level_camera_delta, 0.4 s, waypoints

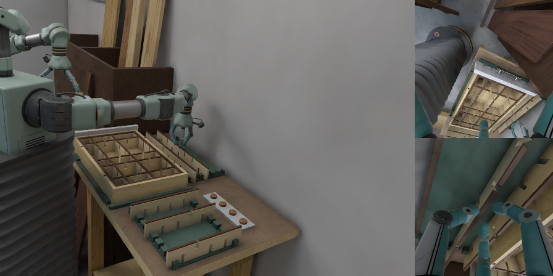R -55 637 1520, -4 100 -3, -83 -5 -56, 28, tips 0 -17 147, 21 12 147, -22 12 146. L -615 451 1578, 0 100 0, 0 0 100, 142, tips 0 109 127, 95 -55 129, -95 -55 129. Base. Camera 715, 4 37 93, 99 -11 0

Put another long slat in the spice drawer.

R500516499500500500501t500500499i500500500m500500500 L500500500t500500500i501499499m499499499 B500500500
